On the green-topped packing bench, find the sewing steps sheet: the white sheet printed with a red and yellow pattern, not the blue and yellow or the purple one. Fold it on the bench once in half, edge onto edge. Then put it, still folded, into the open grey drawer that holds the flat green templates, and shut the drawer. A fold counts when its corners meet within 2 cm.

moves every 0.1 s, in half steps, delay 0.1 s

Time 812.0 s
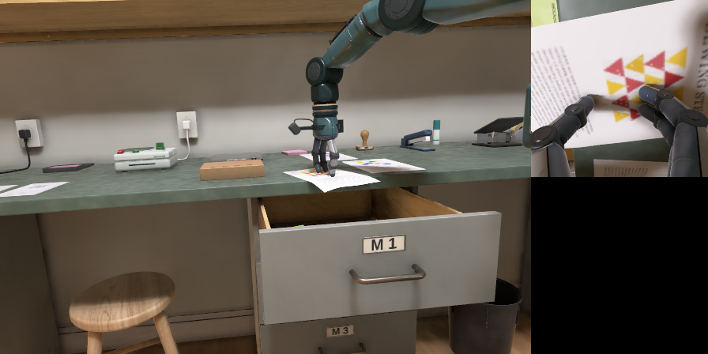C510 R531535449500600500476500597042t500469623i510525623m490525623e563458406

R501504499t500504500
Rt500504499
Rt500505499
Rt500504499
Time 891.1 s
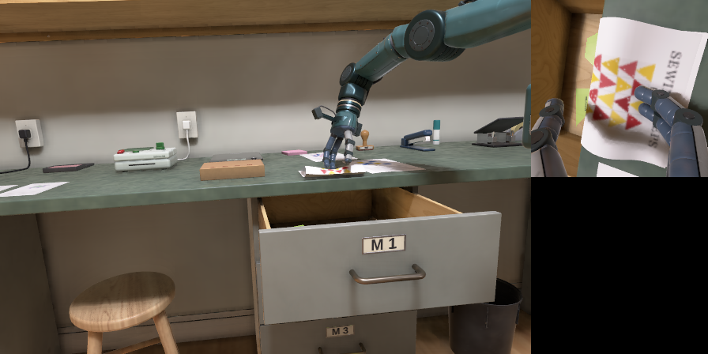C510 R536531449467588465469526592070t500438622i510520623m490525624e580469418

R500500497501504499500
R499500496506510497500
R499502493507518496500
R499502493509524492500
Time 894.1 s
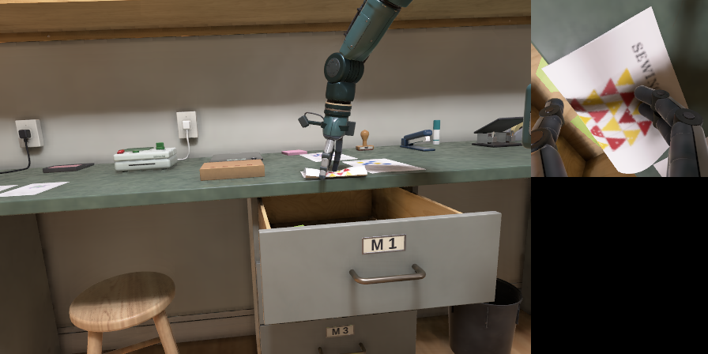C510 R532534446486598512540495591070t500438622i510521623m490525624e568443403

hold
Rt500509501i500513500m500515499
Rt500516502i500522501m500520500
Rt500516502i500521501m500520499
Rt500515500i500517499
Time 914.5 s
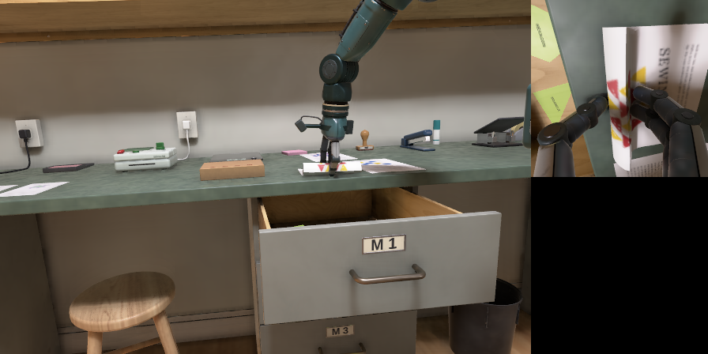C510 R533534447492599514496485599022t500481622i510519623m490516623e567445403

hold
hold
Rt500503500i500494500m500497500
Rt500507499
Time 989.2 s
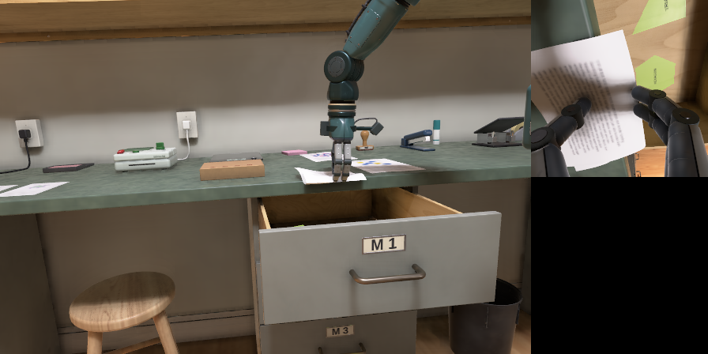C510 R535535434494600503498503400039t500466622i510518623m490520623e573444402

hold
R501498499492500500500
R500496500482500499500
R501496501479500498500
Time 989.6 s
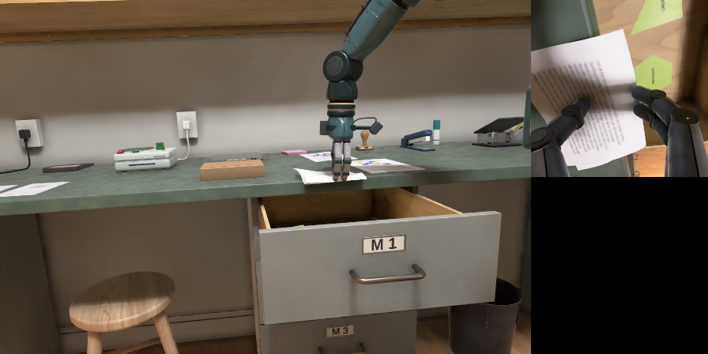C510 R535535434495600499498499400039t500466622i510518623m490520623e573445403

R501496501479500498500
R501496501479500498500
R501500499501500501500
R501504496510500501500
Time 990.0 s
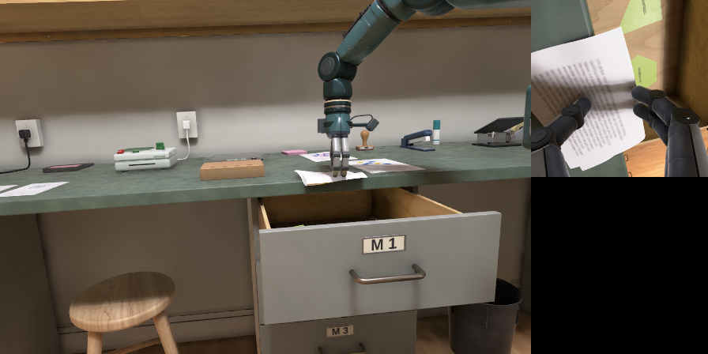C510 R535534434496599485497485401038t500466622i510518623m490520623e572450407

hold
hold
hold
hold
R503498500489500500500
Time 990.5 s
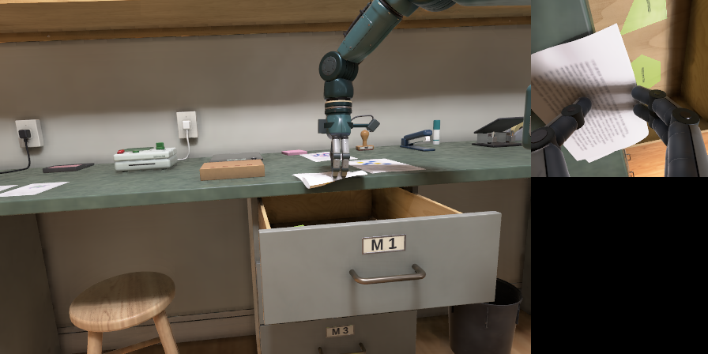C510 R535534434495599489498489401039t500466622i510518623m490520623e573448406

R501496501479500498500
R501498501486500500500
hold
hold
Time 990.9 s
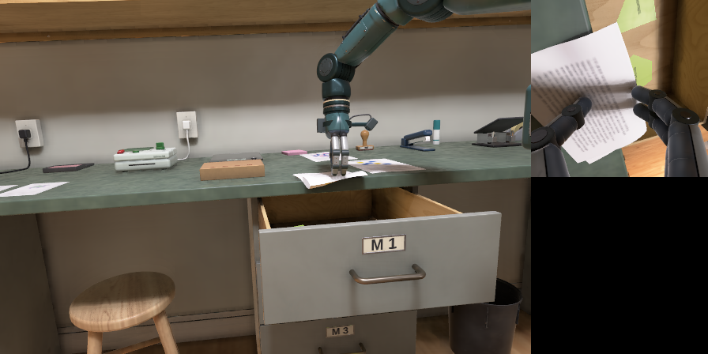C510 R535533434496598479498479402038t500466622i510518623m490520623e572452408

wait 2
R501496499
R501492499
R503486500
R501484501
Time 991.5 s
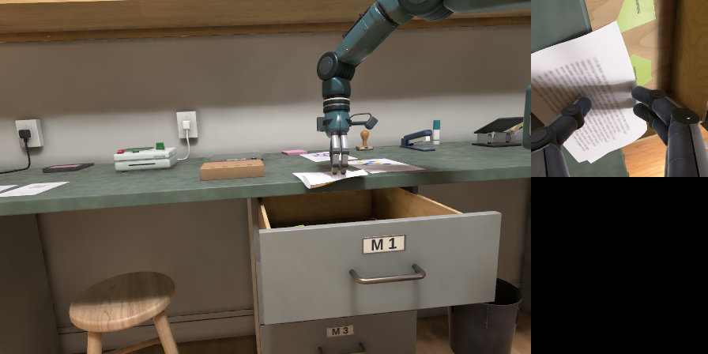C510 R534532434496598479498479402039t500466622i510518623m490520623e572452408

R501482501
R501482501
R501482501
R501482501
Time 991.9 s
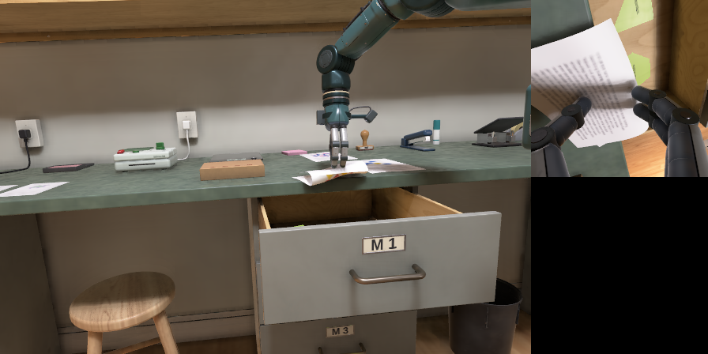C510 R534528435496598479498479402039t500466622i510518623m490520623e573450408

R501486501
R503490500
hold
hold
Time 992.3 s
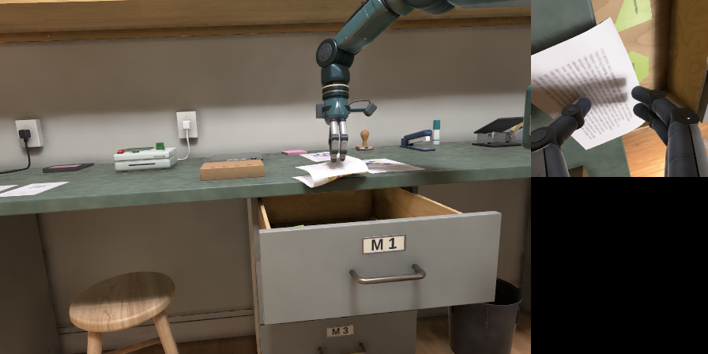C510 R534525436496598479498479402039t500466622i510518623m490520623e573449408

hold
hold
hold
hold
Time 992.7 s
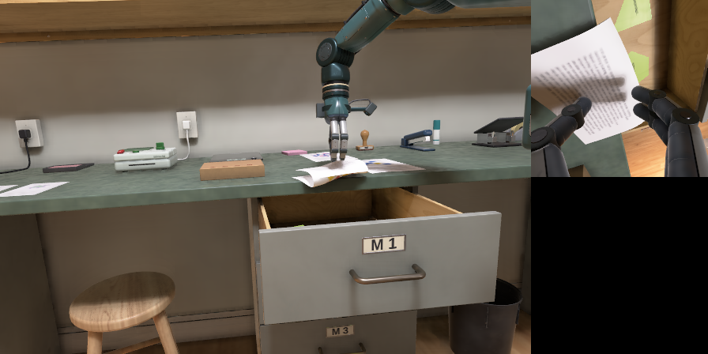C510 R534525436496598479498479402039t500466622i510518623m490520623e573449408

hold
hold
R500502503501496499500
R497504508504490499500
R494506511507484499500
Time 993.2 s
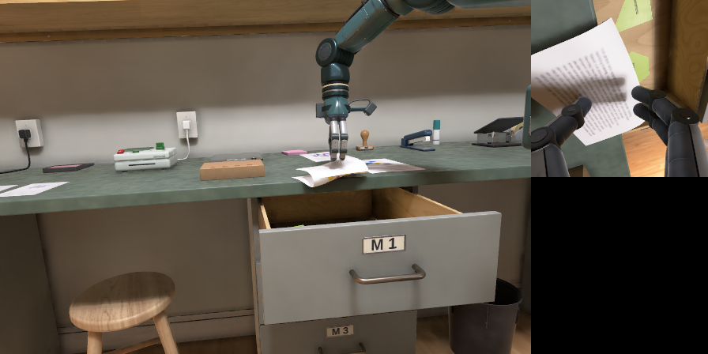C510 R534525436496598479499479402039t500466622i510518623m490520623e573450408

R493508516510482499500
R491510517511480497500
R493510516510480499500
R496514513508482500500
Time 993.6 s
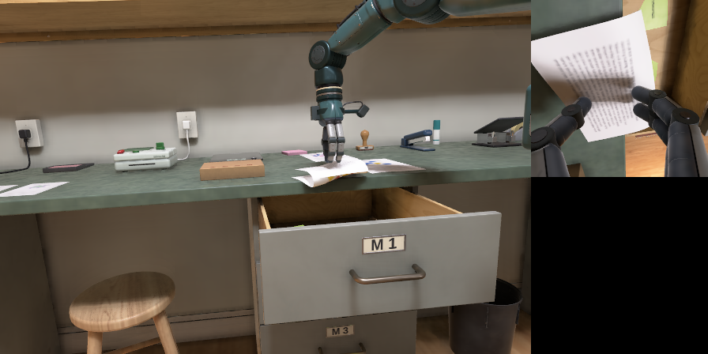C510 R532526440500599485512485402039t500466622i510518623m490520623e570454408

R497518508507486501500
R500522506506488500500
R500524503506490500500
R500522500506494503500
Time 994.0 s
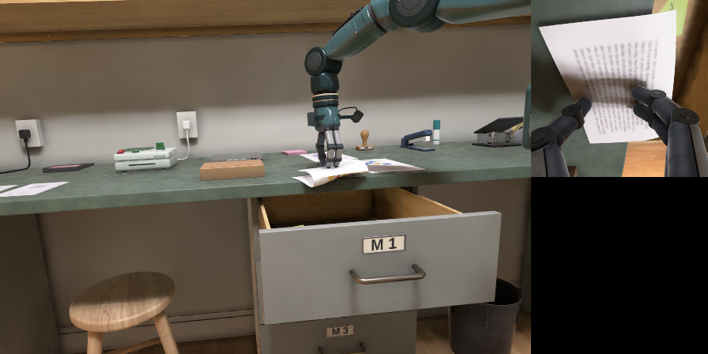C510 R531530443502600490523490403039t500466622i510518623m490520623e568457408

R503518497
R503512497
R503508497503500500500
hold
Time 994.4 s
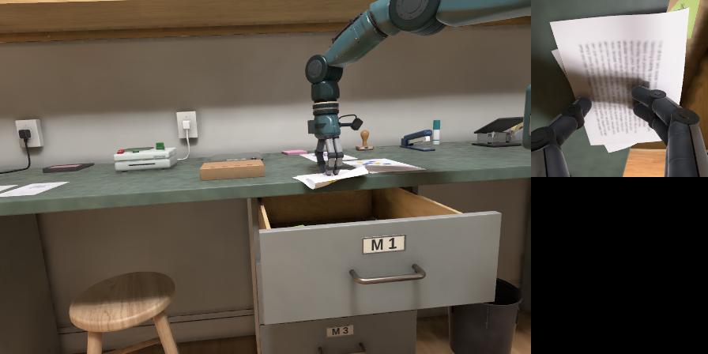C510 R531534443501600493526493404039t500466622i510518623m490520623e568458408

hold
hold
R503502500500506500500
R503502503500510500500
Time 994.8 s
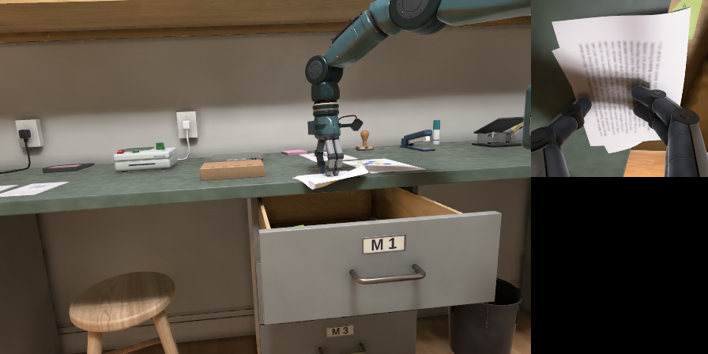C510 R531534443501600494526494404039t500466622i510518623m490520623e568458408

R506502506499514501500
R506502506499518501500
R507502507500518500500
R504502507500518500500
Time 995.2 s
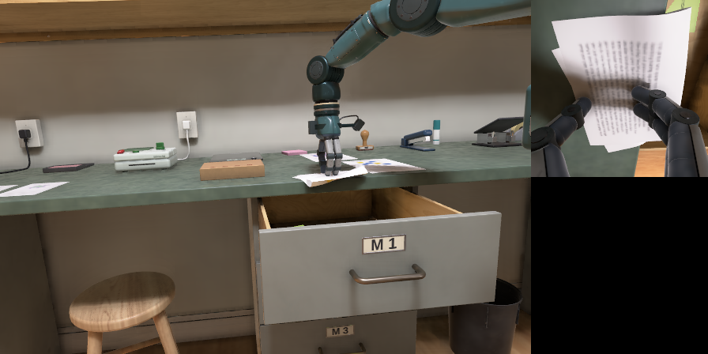C510 R532534445500600494514494401039t500466622i510518623m490520623e569459409

R504502507500520500500
R506502509500520500500
R506502509500518500500
R506502506500518500500
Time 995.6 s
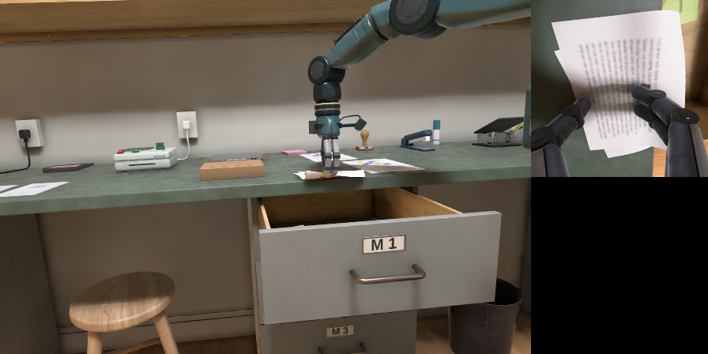C510 R532534447499600494501494400039t500466622i510518623m490520623e569460409

R504502504500516500500
R503502503500510500500
R503502500
R504502499500502500500
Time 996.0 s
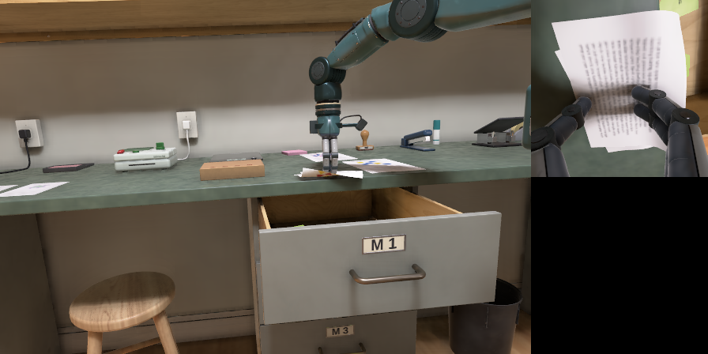C510 R532534448499600494490494401039t500466622i510518623m490520623e569461410

hold
hold
hold
R503496497
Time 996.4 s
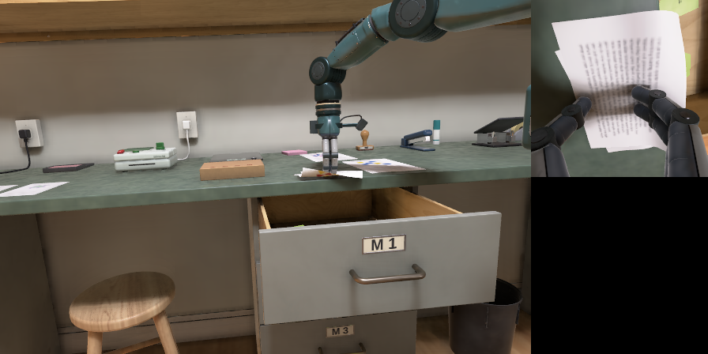C510 R533534448499600494489494401039t500466622i510518623m490520623e569461410

R503490497
R501480499
R500474497
R504508496
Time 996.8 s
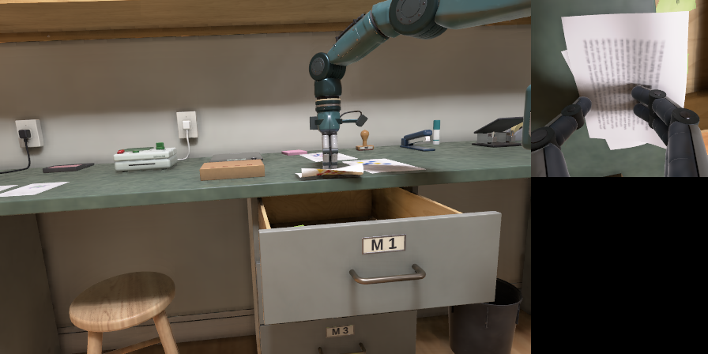C510 R532530448499600494489494401039t500466622i510518623m490520623e569459410

hold
hold
hold
hold
hold
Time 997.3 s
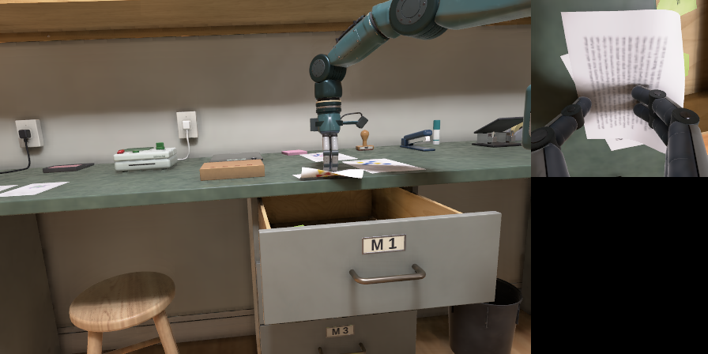C510 R533533448499600494489494401039t500466622i510518623m490520623e569460410

R500496494500498500500
R497492489500496500500
R496490484500494500500
R494488483500492500500
R494484483499492501500
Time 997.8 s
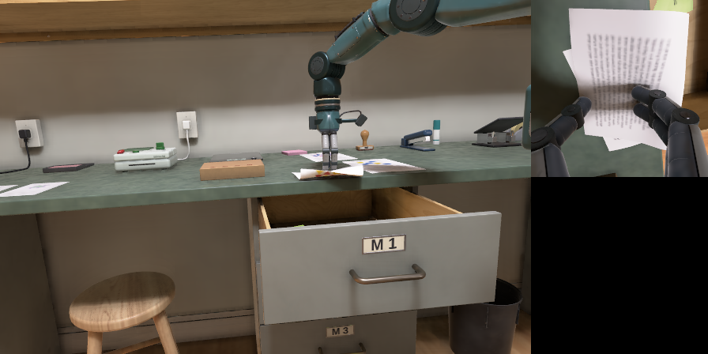C510 R532531447499600493492493401039t500466622i510518623m490520623e569458409

R494484483497492500500
R493484482499492499500
R493486482500492500500
R493486482499492501500
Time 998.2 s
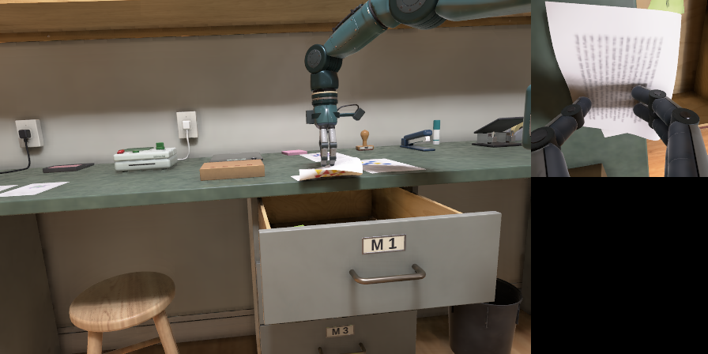C510 R529527443500600492499492400039t500466622i510518623m490520623e568454407

R494486483499492501500
R496488484500494500500
R499492490500496500500
R500496494
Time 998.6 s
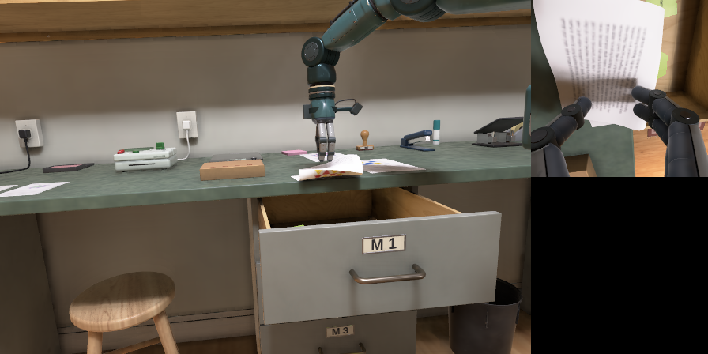C510 R528525440500600492504492400039t500466622i510518623m490520623e568452405

hold
hold
hold
hold
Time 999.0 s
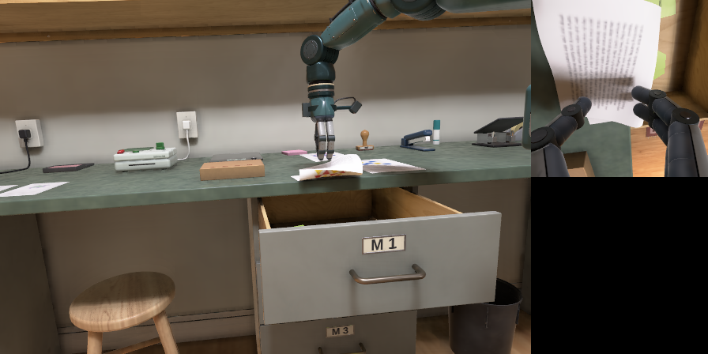C510 R528524440500600492505492400039t500466622i510518623m490520623e567452405

R504500487506504500500
R507500479514508500500
R509500472521512502500
R509502466525514503500
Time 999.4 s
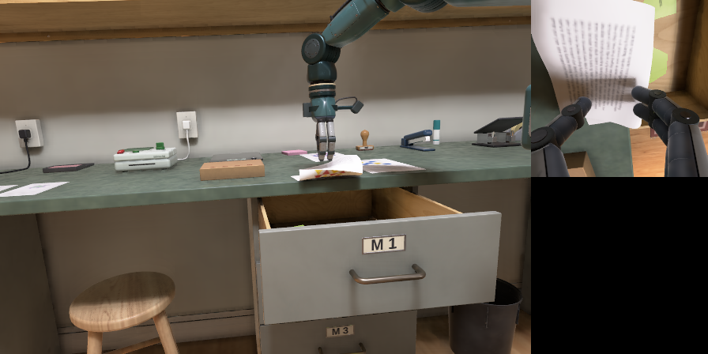C510 R528524438500600497502497400039t500466622i510518623m490520623e568448403

R509506469527514502500
R509510475528514500500
R507518482524512502500
R504524487518508501500
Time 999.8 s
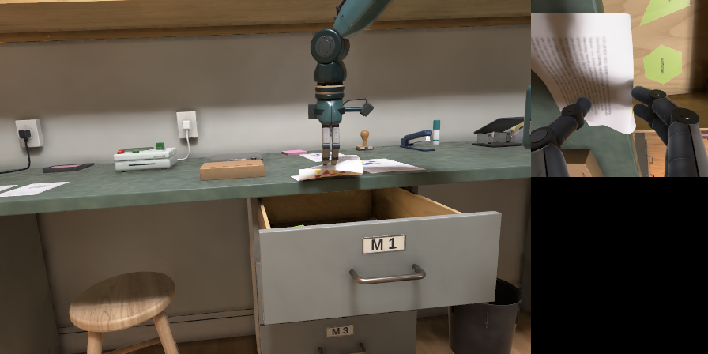C510 R530525432500598517491517402039t500466622i510518623m490520623e570438395

R501524493
R501520496503502500500
R501512499
hold
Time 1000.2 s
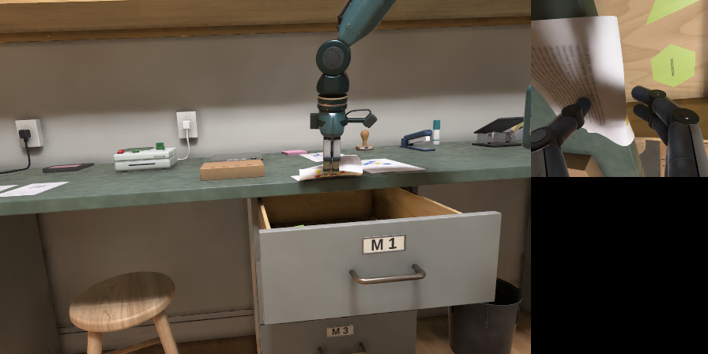C510 R530530430500597526487525404039t500466622i510518623m490520623e568440393

hold
R504500501
R503500506
R503500508
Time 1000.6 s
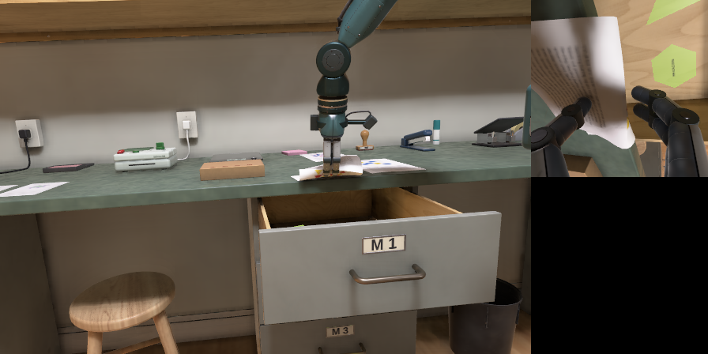C510 R530530431500597526487525404039t500466622i510518623m490520623e568440393

R501500510
R503502511
R503502511
R501500510
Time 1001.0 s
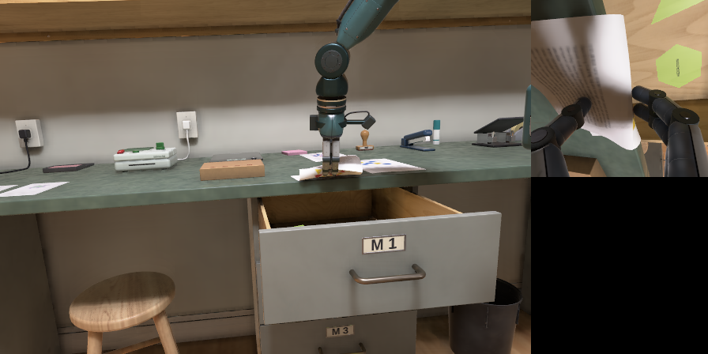C510 R530531434500597525487525404039t500466622i510518623m490520623e568441394

R501500510
R503500508
R503500506
hold
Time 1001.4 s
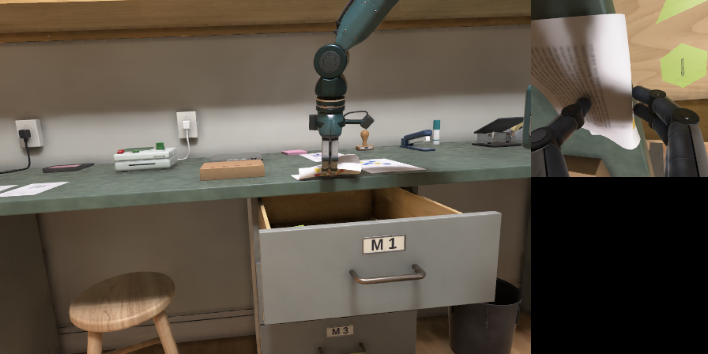C510 R530530436500597525487525404039t500466622i510518623m490520623e568441396

hold
hold
R499496496
R493490493
R489486497490496499500
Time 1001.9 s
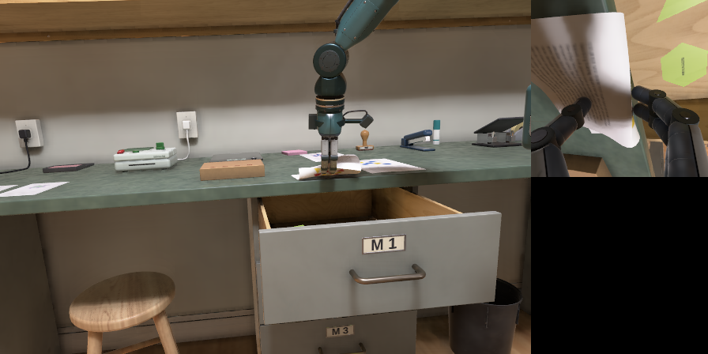C510 R529529436500597526487525404039t500466622i510518623m490520623e568441395

R487484501480492500500
R483484506476488501500
R480486508475488500500
R476494510476490498500
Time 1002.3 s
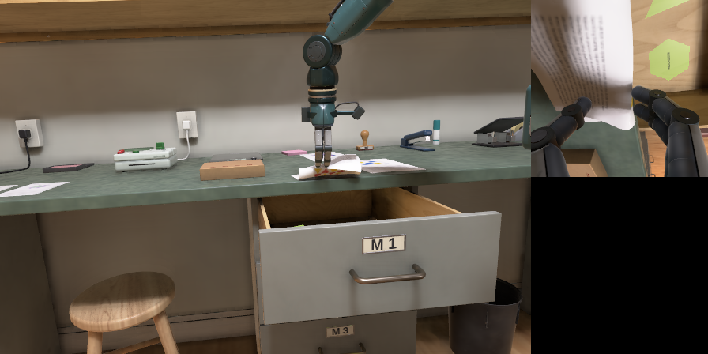C510 R526526437499599511494511401039t500466622i510518623m490520623e567443398

R474500511477490500500
R479502510482492499500
R487502507489494500500
R496502501494496500500
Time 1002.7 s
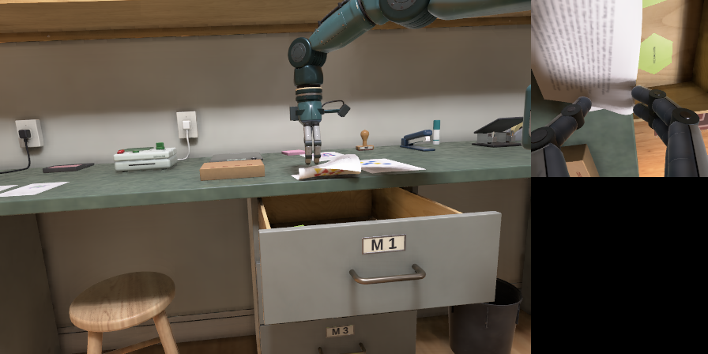C510 R520526439500600494501494400039t500466622i510518623m490520623e561458403

hold
hold
hold
R503504500496504501500
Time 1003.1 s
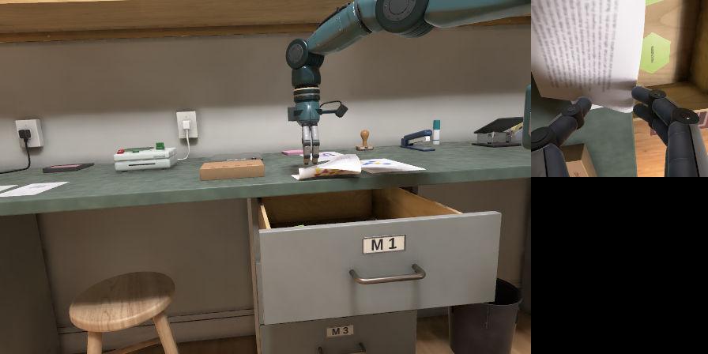C510 R520526439500600493502493400039t500466622i510518623m490520623e561460403

R504508501490506501500
R503510500492504500500
R506508497494502500500
R509508494496502501500
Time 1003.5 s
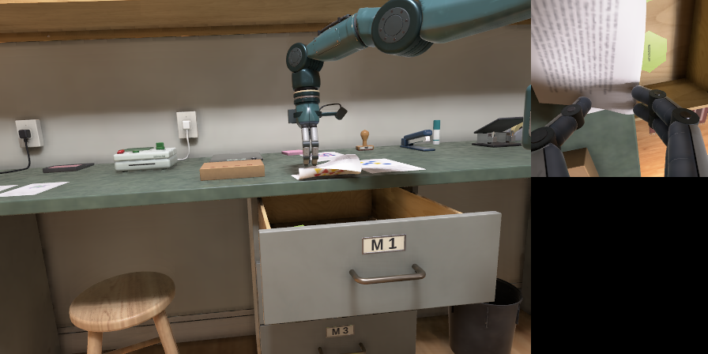C510 R520528440500599487499487401039t500466622i510518623m490520623e559469404

R507508496
R506508494500500500500
R504508490
R503506489503498500500
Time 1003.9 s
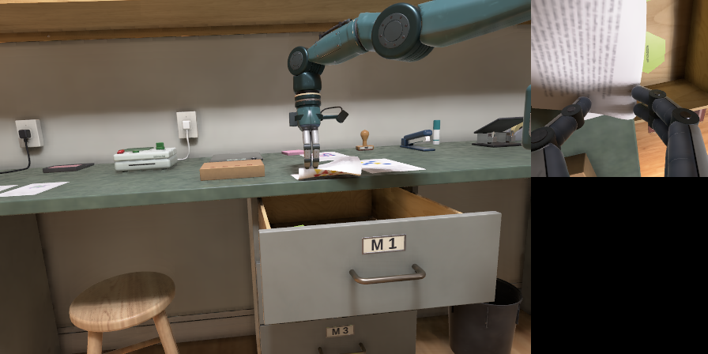C510 R520529439499599486498486401039t500466622i510518623m490520623e560470404

R504504487503496500500
R504506487504496501500e500464494
R503506489507498501500e499460490
R503504489508498500500
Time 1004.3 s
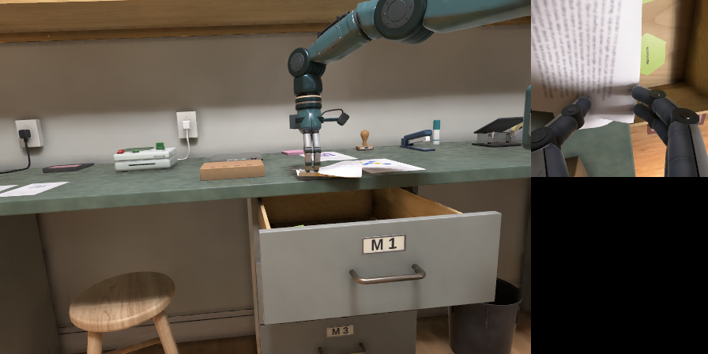C510 R520530437500599489501489401039t500466622i510518623m490520623e560462404

R503504489508496500500
hold
R503502494501500501500
hold
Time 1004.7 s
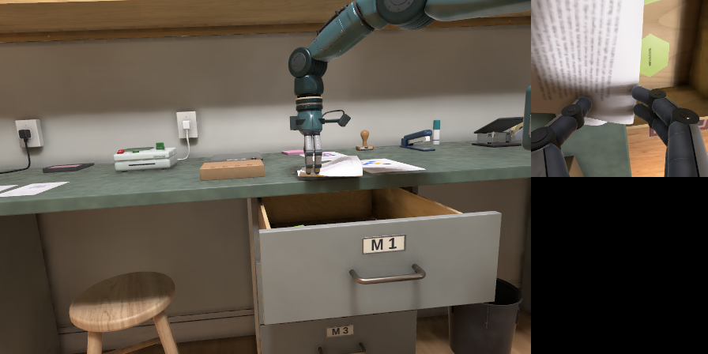C510 R520531436500600494502494400039t500466622i510518623m490520623e561457402

hold
hold
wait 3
R503498503497500500500
R503496506493502499500
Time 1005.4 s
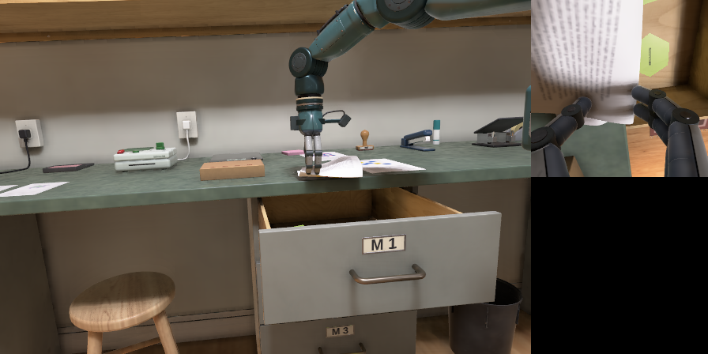C510 R520531436499600494502494400039t500466622i510518623m490520623e561456402

R501494510490504499500
R503490511492506500500
R504486507501504501500
R507482501510502501500
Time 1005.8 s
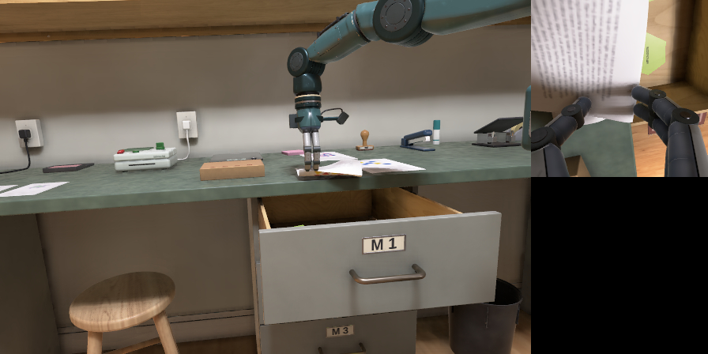C510 R520529438500599487499487401039t500466622i510518623m490520623e560464404

R514482500510500501500
R518484501507500501500
R499504496497500500500
hold
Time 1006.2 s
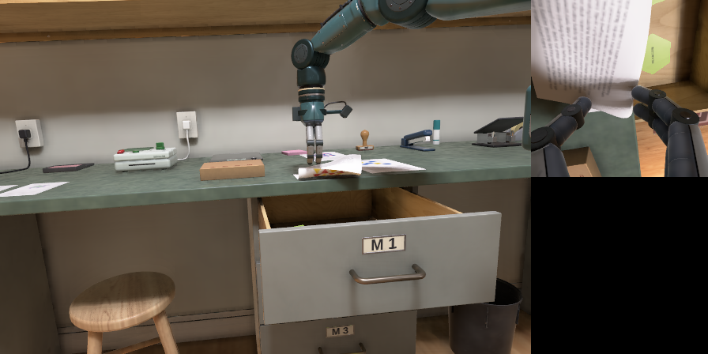C510 R522526440499600494499494400039t500466622i510518623m490520623e563455404

hold
hold
hold
hold
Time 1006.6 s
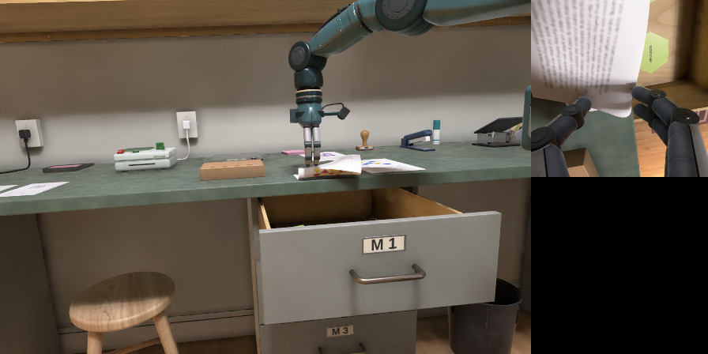C510 R520527439499600491499491400039t500466622i510518623m490520623e561459404

R507498499503500500500
R510496499
R513492499
R514490500503500500500
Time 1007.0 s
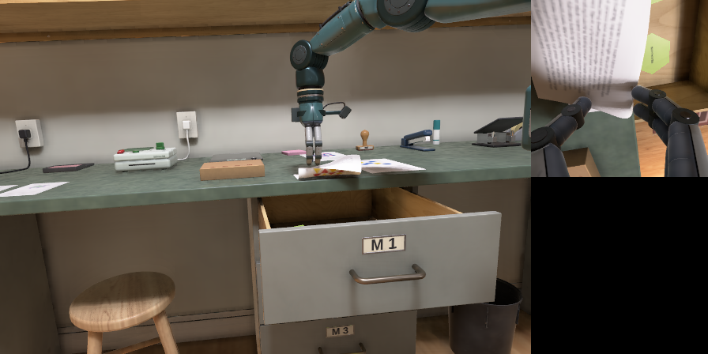C510 R522526439499600492499492400039t500466622i510518623m490520623e562456404

R516488501
R517488503503502500500
R516490501
R514490500503500500500
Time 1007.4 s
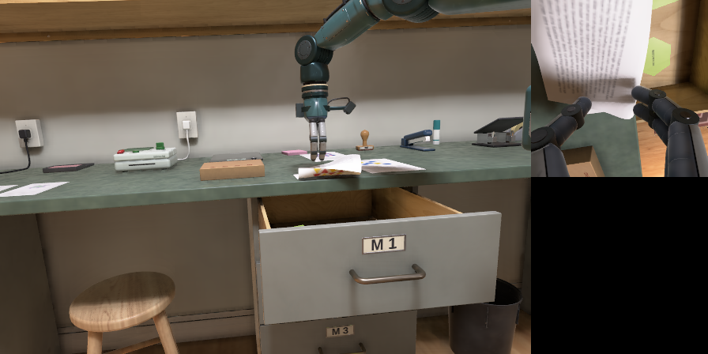C510 R524524440499600494498494400039t500466622i510518623m490520623e564452404

R514492500
R511494500503500500500
R507496499
hold
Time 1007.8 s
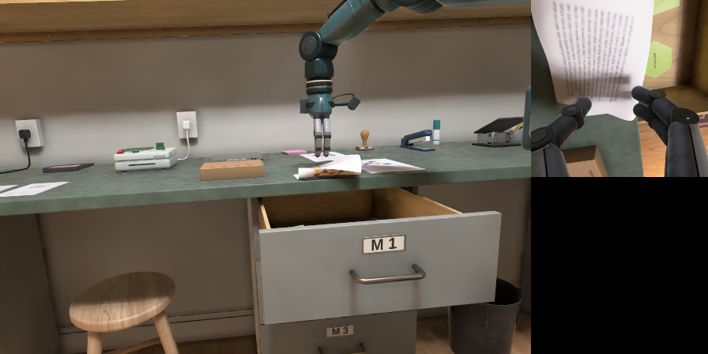C510 R527522441499600496498496400039t500466622i510518623m490520623e566449404

hold
hold
R497504497499502501500
R490508496496506504500
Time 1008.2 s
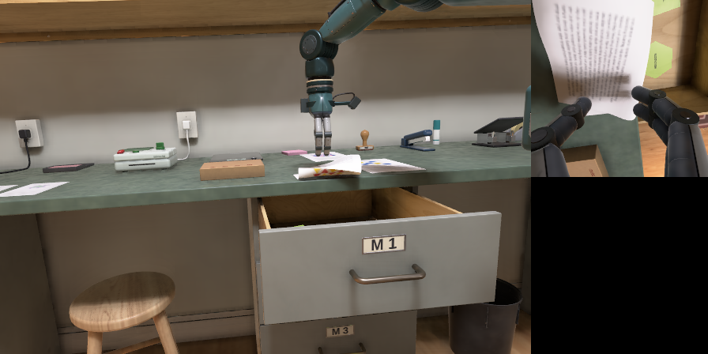C510 R527522441499600496498496400039t500466622i510518623m490520623e566449403

R484512496494508506500
R482516496493508504500
R480516497493510504500
R483518497493510504500
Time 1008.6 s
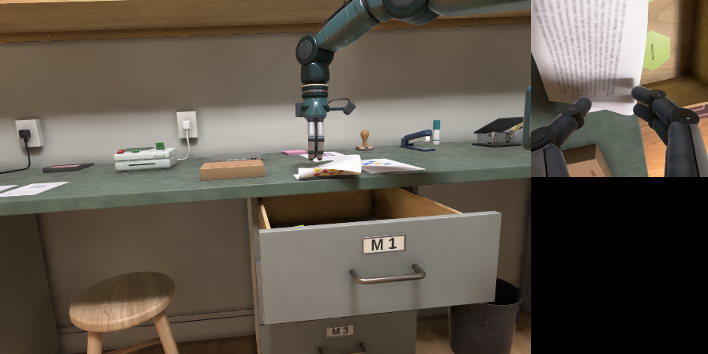C510 R522525440496600491492491401039t500466622i510518623m490520623e564454404

R490516496493508504500
R496512496494504503500
R500508497497502500500
hold
